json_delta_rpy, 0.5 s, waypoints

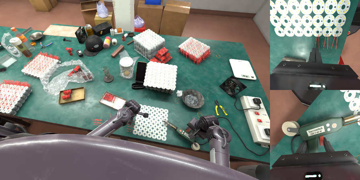R 370 -298 777, 1 0 -100, 60 80 0, 54. L 374 111 779, 2 16 -99, -100 9 -1, 0. Base. Head 12 58. Camera 122 13 1567, 52 11 -85, 21 -98 0

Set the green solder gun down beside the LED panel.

{"right": {"position": {"x": -1.7, "y": 0.9, "z": -13.4}, "rotation": {"roll": 0.0, "pitch": 0.3, "yaw": -0.3}, "grip": 0.61}, "left": {"position": {"x": -0.6, "y": 0.4, "z": 0.2}}, "base": {"forward": 0.0, "left": -0.1, "turn_left": 0.0}, "head": {"pan": -0.1, "tilt": 0.0}}
